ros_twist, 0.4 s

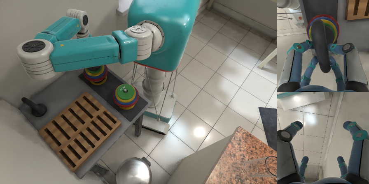R 152 -333 668, 0 0 -100, 53 -85 0, 109, tips 0 -61 123, 61 0 123, 0 62 124, -61 0 123. L 332 206 980, 0 0 -100, -30 96 0, 28, tips 0 21 122, 26 0 123, 0 -21 122, -25 0 123. Base. Camera -93 686 1670, 14 -45 -88, -94 -33 2

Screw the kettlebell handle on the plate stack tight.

right_twist: {linear: {x: 0.000, y: 0.000, z: 0.000}, angular: {x: 0.00, y: 0.00, z: 0.00}}
right_gripper: {position: 0.109}
right_thumb: {thumb_x: 0.000, thumb_y: 0.000, thumb_z: 0.000}
right_index: {index_x: 0.000, index_y: 0.000, index_z: 0.000}
right_middle: {middle_x: 0.000, middle_y: 0.000, middle_z: 0.000}
right_ring: {ring_x: 0.000, ring_y: 0.000, ring_z: 0.000}
left_twist: {linear: {x: 0.000, y: 0.000, z: 0.001}, angular: {x: 0.00, y: 0.00, z: 0.03}}
left_gripper: {position: 0.031}
left_thumb: {thumb_x: 0.000, thumb_y: 0.013, thumb_z: 0.004}
left_index: {index_x: 0.014, index_y: 0.000, index_z: 0.004}
left_middle: {middle_x: 0.000, middle_y: -0.014, middle_z: 0.004}
left_ring: {ring_x: -0.016, ring_y: 0.000, ring_z: 0.003}
cmd_vel: {linear: {x: 0.000, y: 0.000}, angular: {z: 0.000}}
